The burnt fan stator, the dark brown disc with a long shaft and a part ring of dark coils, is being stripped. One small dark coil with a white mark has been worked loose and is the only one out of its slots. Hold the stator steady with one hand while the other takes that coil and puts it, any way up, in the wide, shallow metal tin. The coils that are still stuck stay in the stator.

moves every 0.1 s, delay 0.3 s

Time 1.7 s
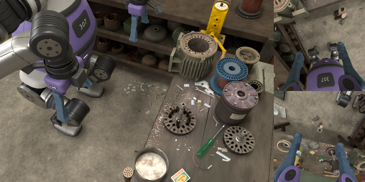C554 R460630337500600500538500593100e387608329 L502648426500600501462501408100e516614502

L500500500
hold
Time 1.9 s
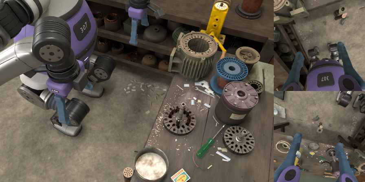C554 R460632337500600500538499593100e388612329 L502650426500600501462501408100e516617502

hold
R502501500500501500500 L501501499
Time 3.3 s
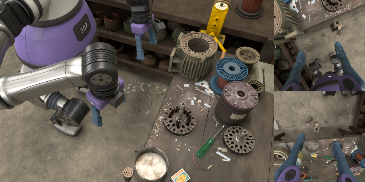C554 R484646339499599516569490572078e408614331 L511660410519597482449494414083e515619499

R531521504506517501495 L513512478491507490496
R529519504506517501500 L512512477491507490500
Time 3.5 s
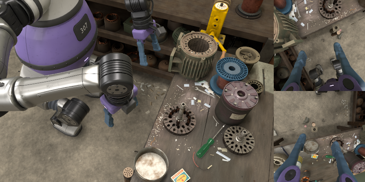C554 R492651340499598521577488562072e415615333 L514663405525594475445493417079e514620498

R529518504507517501494 L511512477492506491496
R528517504507517501500 L511510478492506491500
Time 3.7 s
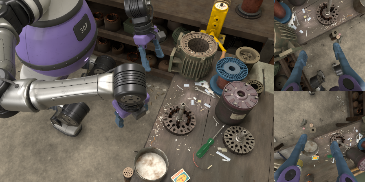C554 R497654341500597525583487554068e418616334 L516665401529591470441492419076e514621497

R527517504506517501494 L511509480491506490496e499507498
R526516504506517501500 L511509481491506490500e499508498
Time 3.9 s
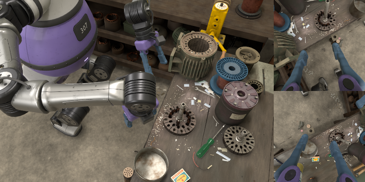C554 R503658342502596529590485542062e423618336 L518668396534586463437491423072e514624497

R525516503506517501495 L511509480491506490496e499509500
R523516503506517502500 L511508480491506490500
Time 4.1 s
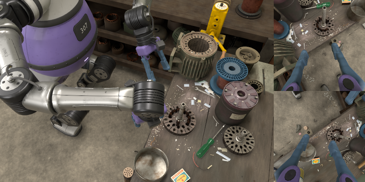C554 R510662343505594534594485529056e428620338 L521670391538581456433492427068e513626495

R522515503507517502494 L511507481491507491495
R520514504507517501500 L510506482491507491500
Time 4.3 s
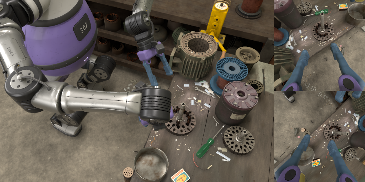C554 R517667344509592538598485512050e434623342 L524672386542574447428492431063e513628495

R518514504506517501495 L510506483492506490497
R516512504506516501500 L509505485492506491500
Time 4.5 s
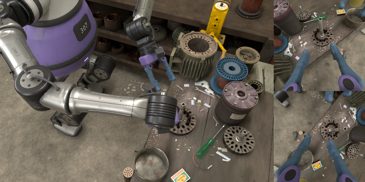C554 R520669344512590541599486502045e436624343 L526674382544569442425493434059e512629494

R514511503506515501497 L509503486492505492497
R512510504505513501500 L508502488493504492500
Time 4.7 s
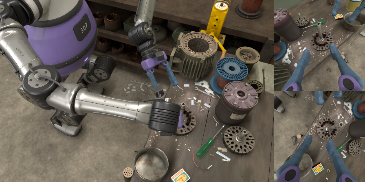C554 R525672345516588544599488489040e439626346 L528675378546562436421494439055e512632494

R510509503504511501500 L505503489494504493500
R507507502503509501500 L504502492495504495500
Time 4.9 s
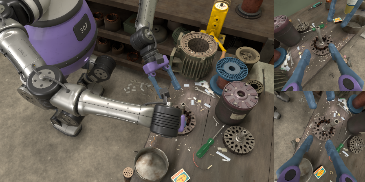C554 R529676346522586546596490473036e441629347 L531676374547553429418497443052e511636493

R505505502503507501497 L503501494497503496500
R503503501502504500500 L502500497498501498500
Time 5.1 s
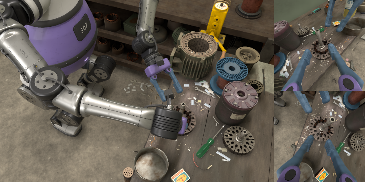C554 R531677347524585547594492467036e442629348 L531676372547549426416499445052e511638493

R502502501501502500500 L501500498498501499497
L501500499
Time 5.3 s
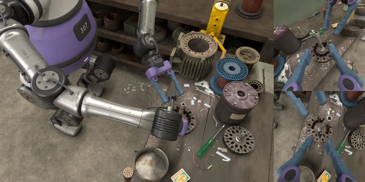C554 R532679347527584548591494460033e442631348 L532677370547544423415500448052e510640492

R500500500500501500500
hold
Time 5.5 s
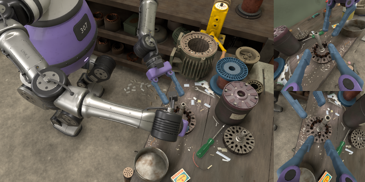C554 R533679347528583548591494458033e442631348 L533677370546543422414500449052e510641493

hold
hold
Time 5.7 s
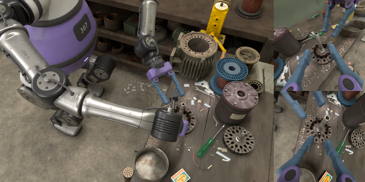C554 R533679347528583548590494458033e442631348 L533677370546542422414500449049e510641493

hold
L501500498
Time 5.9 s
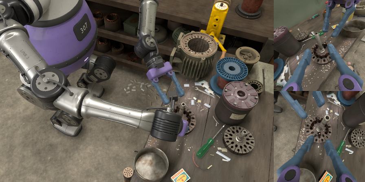C554 R533679347528583548590494457033e442631348 L533677370546542422414500449049e510641493

L503500496500500500494
L505500492
L507500488500500500486
L508501484e491493482
